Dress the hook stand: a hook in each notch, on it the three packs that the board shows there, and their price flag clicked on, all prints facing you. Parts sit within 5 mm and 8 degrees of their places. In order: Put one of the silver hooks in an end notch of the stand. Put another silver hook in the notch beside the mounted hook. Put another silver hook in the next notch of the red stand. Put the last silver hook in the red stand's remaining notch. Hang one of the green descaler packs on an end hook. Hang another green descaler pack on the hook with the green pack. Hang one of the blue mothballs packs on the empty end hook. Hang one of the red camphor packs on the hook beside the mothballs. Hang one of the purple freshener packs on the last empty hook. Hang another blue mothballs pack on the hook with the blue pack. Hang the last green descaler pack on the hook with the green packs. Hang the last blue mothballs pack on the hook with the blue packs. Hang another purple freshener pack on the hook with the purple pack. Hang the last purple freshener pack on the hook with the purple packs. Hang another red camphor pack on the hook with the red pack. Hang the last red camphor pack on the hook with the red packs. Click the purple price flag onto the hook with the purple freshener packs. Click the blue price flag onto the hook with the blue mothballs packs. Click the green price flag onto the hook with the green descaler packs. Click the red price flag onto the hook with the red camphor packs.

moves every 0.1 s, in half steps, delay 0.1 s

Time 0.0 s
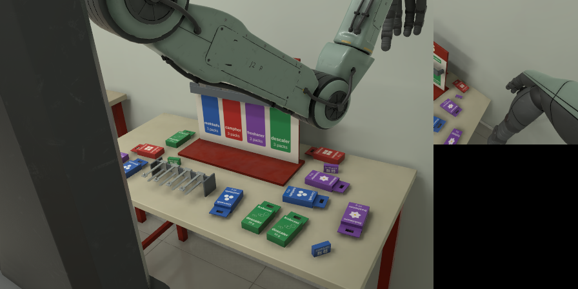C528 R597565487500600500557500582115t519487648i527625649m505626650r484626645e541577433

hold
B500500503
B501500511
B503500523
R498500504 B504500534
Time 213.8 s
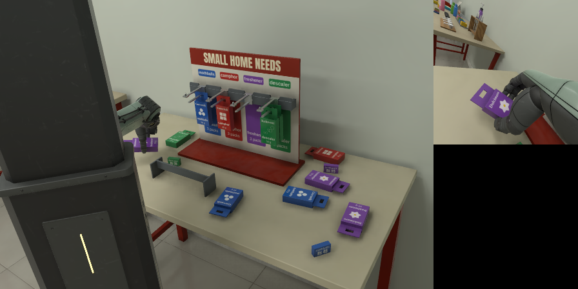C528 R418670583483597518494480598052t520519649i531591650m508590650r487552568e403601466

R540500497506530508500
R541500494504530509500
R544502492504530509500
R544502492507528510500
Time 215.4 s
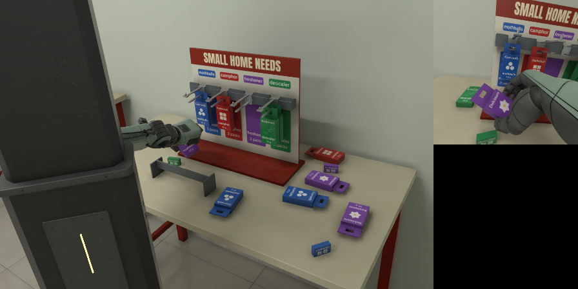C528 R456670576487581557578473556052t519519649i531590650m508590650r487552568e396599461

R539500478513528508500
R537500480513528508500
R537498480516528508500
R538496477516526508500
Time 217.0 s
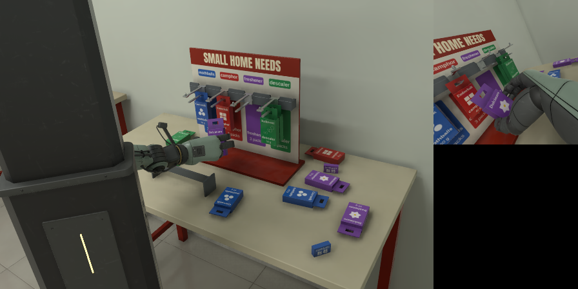C528 R487660556531536588595486472052t519519649i531590650m508591650r487552568e393599460

R518482474527520500500
R516482475527518500500
R518482474526516498500
R520482477526516498500t503516498
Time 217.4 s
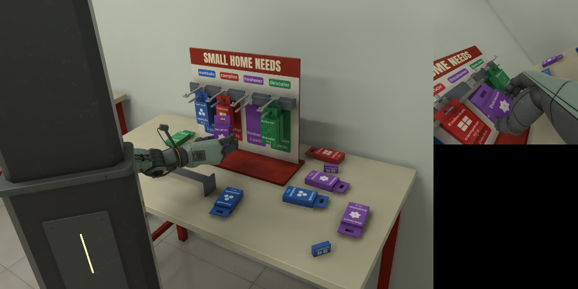C528 R491655550544518588590493457052t519519649i531590650m508591650r487552568e394599461

R521484484526514498500
R522488499519510498500
R524492512509506498500
R518496514504504499500
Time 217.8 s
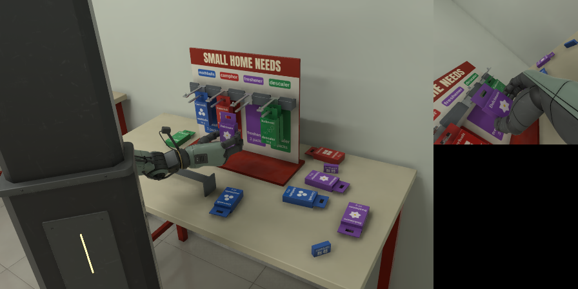C528 R496651546553502585585500447052t520519649i531590650m508590650r487552568e397600464

hold
hold
R500500500
hold
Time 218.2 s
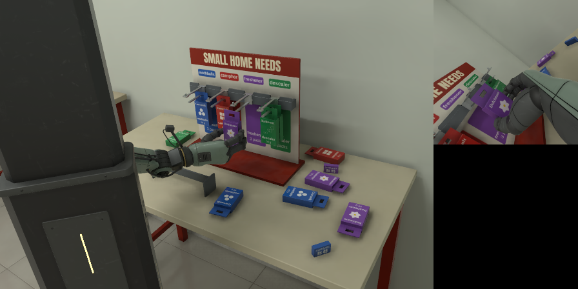C528 R499650548554500584584501446052t520519649i531590650m508590650r487552568e399600466

hold
hold
hold
hold
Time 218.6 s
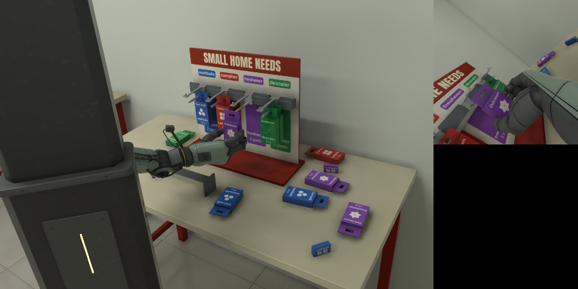C528 R499651548554500584584501446052t520519649i531590650m508590650r487552568e399600467

hold
hold
R500498503
R500498507
R502496509
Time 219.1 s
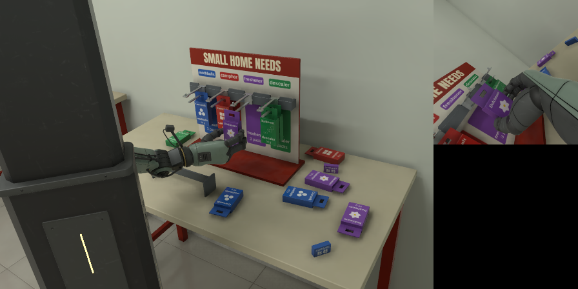C528 R499650549554500584584501446052t520519649i531590650m508590650r487552568e399600467

R503496510500498500500
R501496512
R503498510
R507498510
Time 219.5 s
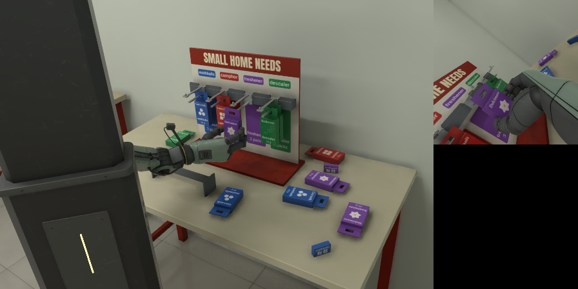C528 R499650551553500585585501447052t520519649i531590650m508590650r487552568e400601467

R507500510
R506500508
R506498508
R507498510
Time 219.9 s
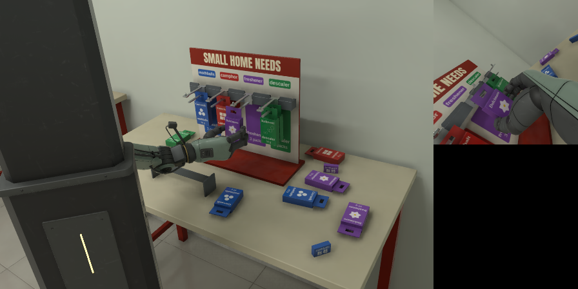C528 R501650553553500585585501447052t520519649i531590650m508590650r487552568e401601469

R507500510
R506500508
R506500508t501516498
R507498510
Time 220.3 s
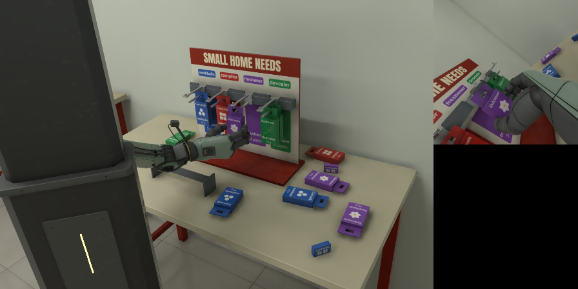C528 R502649555553500585585501447052t520519649i531590650m508590650r487552568e403601471

R507498510
R506498511
R506498511
R506500508
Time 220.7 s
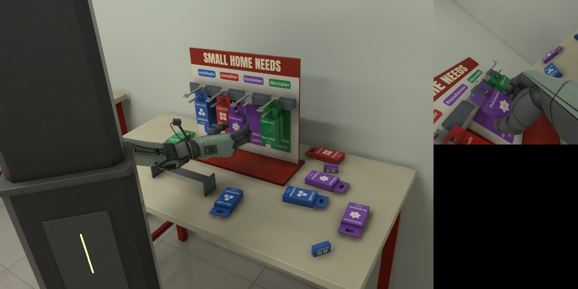C528 R504649558553500585585501447052t520519649i531590650m508590650r487552568e405601473

R506500508
R507498510
R507498510
R507498510
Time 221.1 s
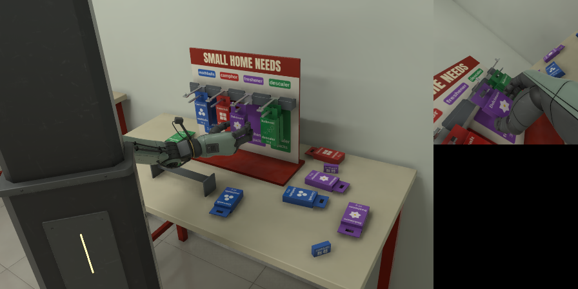C528 R505649559553500585585501447052t519519649i531590650m508590650r487552568e406601475

R507500510
R506500508
R506500508
R507500510
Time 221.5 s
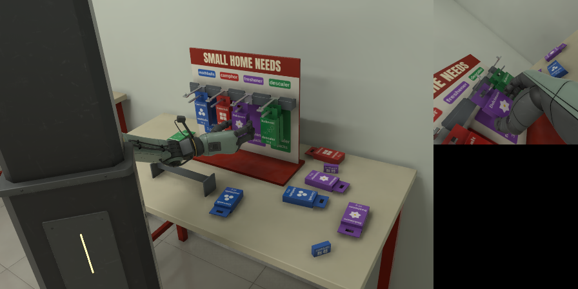C528 R507649561553500585585501447052t519519649i531590650m508590650r487552568e407601476

R507500510
R504500509
R504500509
R504500509
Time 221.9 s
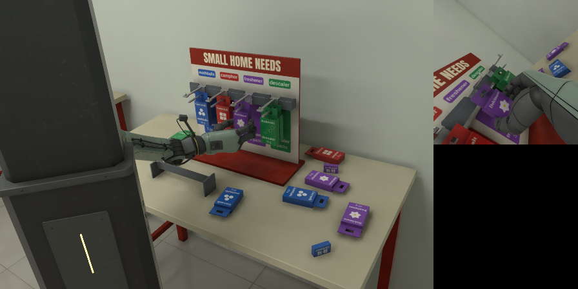C528 R508649563553500585585501447052t519519649i531590650m508590650r487552568e409601479

R504498509
R506498508
R506500508
R504500509
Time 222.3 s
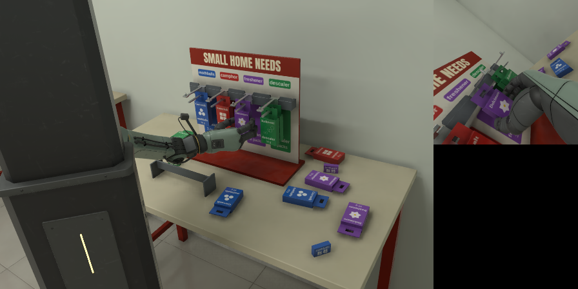C528 R509649566553500585585501447052t519519649i531590650m508590650r487552568e411601481

R504500509
R506500508
R506500508
R506500508
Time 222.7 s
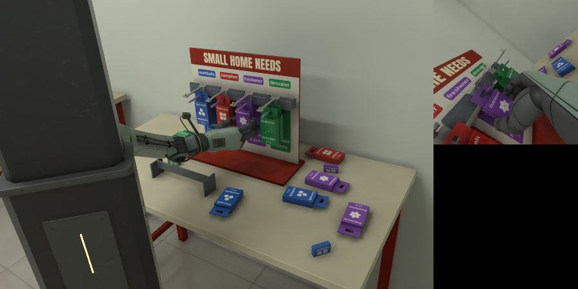C528 R510649567553500585585501447052t519519649i531590650m508590650r487552568e412601482

R506502508
R505502506
R502502503
R501504502
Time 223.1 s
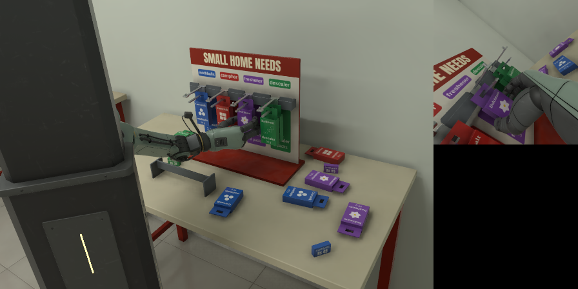C528 R512649569553500585585501447052t519519649i531590650m508590650r487552568e414600485

R500502500
hold
hold
hold
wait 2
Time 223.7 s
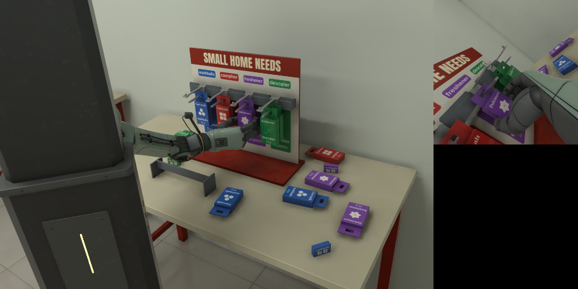C528 R512650569553500585585501447052t519519649i531590650m508590650r487552568e414600485

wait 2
R500502500500506500500
R502504499500510500500
hold
R500502500500502500500
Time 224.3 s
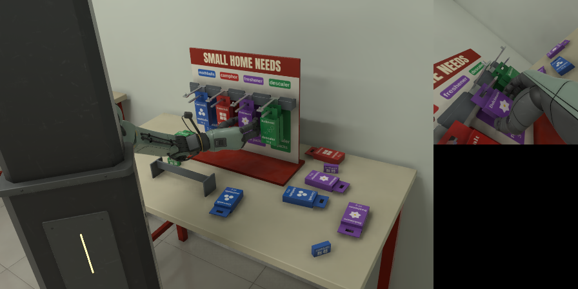C528 R512651569557500582582501443052t519519649i531590650m508590650r487552568e415600487

hold
hold
Rt500508499i499496499m500497499
Rt501500500i500499500m500499500
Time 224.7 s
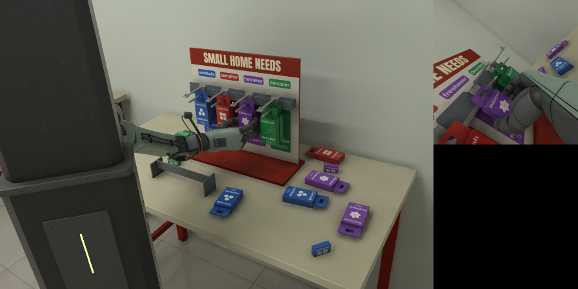C528 R512651569557500582582501443052t519519649i531590650m508590650r487552568e415600487

Rt500499500i500501500m500501500
hold
Rt499500500i500501500m500501500
Rt500499500i500501500m500501500
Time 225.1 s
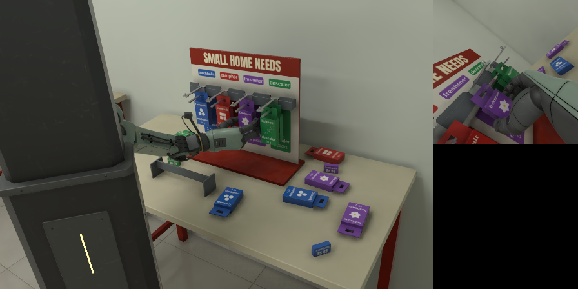C528 R512651569557500582582501443056t520517649i531592650m508592650r487552568e415600487

Rt500495500i500506500m500506500r500500501
Rt500494500i500507500m500507500r500498505
Rt500497500r500497508
Rr500497508
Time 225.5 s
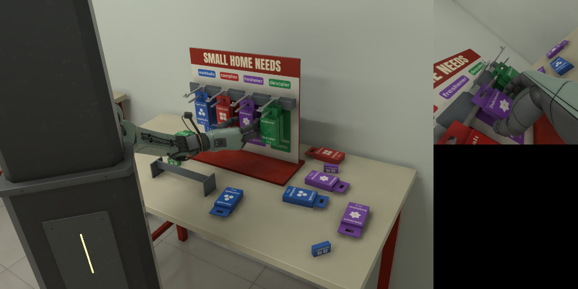C528 R512651569557500582582501443067t519512649i531598650m508598650r487550571e415600487

Rt500501500r500499506
Rr500500504
hold
hold
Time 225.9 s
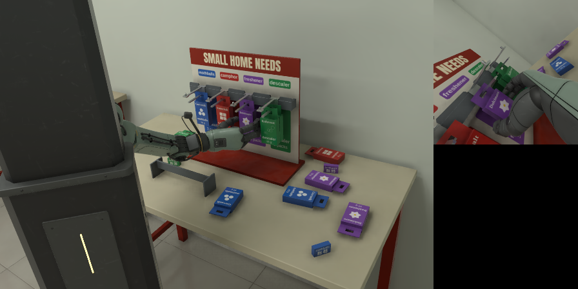C528 R512651569557500582582501443068t519513649i531599650m508599650r487549579e415600487

R490500483t500499500i500501500m500501500
R478500464
R467500445497500500500
R461498437494498499500
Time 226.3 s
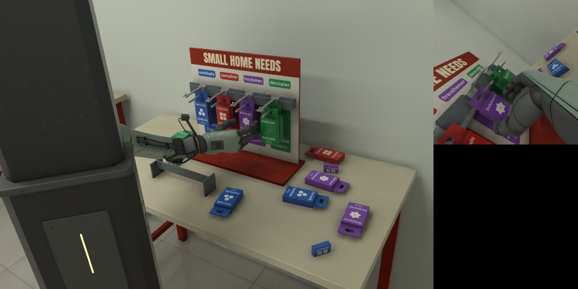C528 R509651564557500582582501443069t519512649i531600650m508600650r487549579e412601483

R464500445490496500500
R473500458484496499500
R484502469479494498500
R493504478473492498500
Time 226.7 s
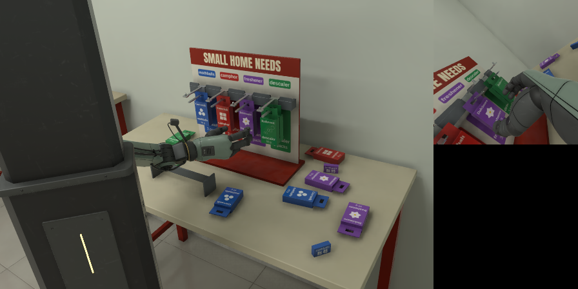C528 R502651552555509583584495445069t519512649i531600650m508600650r487549579e402601470

R497504482469492498500
R496502485468490497500
R496502485468490497500
R499504486468490497500
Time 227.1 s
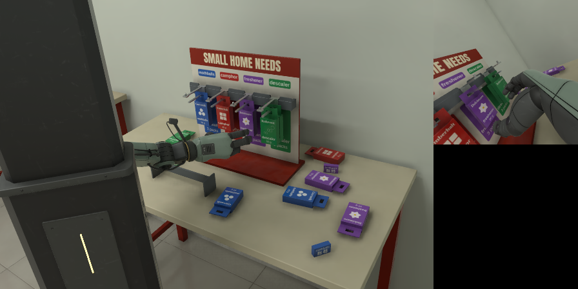C528 R501653549549528582587482455069t519512649i531600650m508600650r487549579e395600464

R500502487468490497500
R499502488468488497500
R499504488469488496500
R500504487469488496500
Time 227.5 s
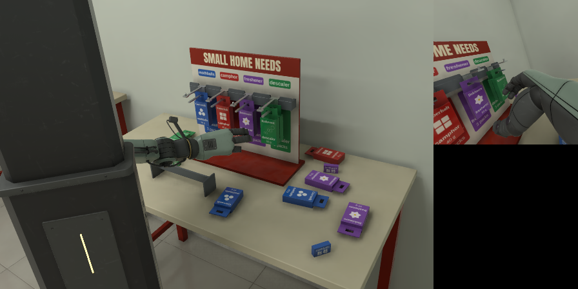C528 R500654546543548577590470469069t519512649i531600650m508600650r487549579e390599462

R499504488471486494500
R499502488472488496500
R500502490476490498500
R498500494482490496500
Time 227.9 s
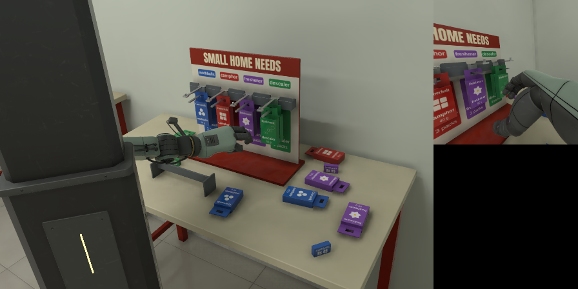C528 R500656542537562569591462485069t519512649i531600650m508600650r487549579e387598462

R499500496488494497500
R498502497492496499500
R499502498494498499500
R500500497494498499500
